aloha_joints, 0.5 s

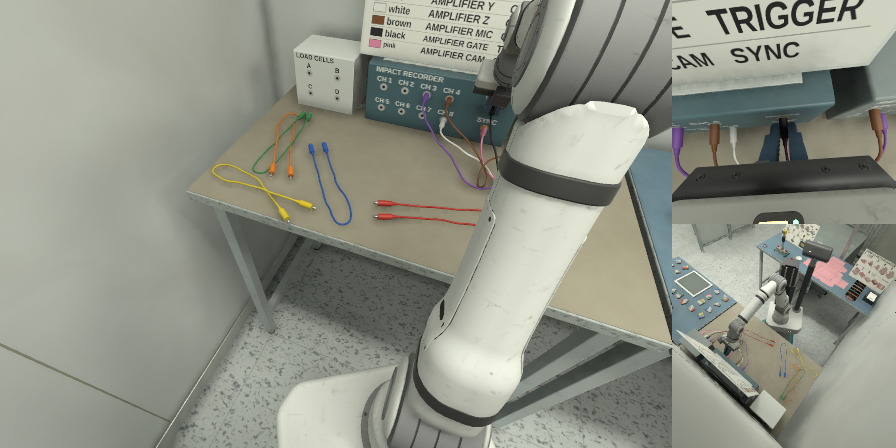R joints 31 16 95 -1 38 2, 589 -325 106, 43 -28 -86, -54 -84 0, 11. Torso joints 307. Base. Head -10 49. Camera 1 136 475, 64 -11 -76, -17 -98 0
[0.548, 0.276, 1.652, -0.016, 0.672, 0.034, 0.10, 0.307, 0.000, 0.000, 0.000, -0.175, 0.859]

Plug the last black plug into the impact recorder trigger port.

[0.548, 0.277, 1.653, -0.021, 0.677, 0.037, 0.20, 0.307, 0.000, 0.000, 0.000, -0.175, 0.859]
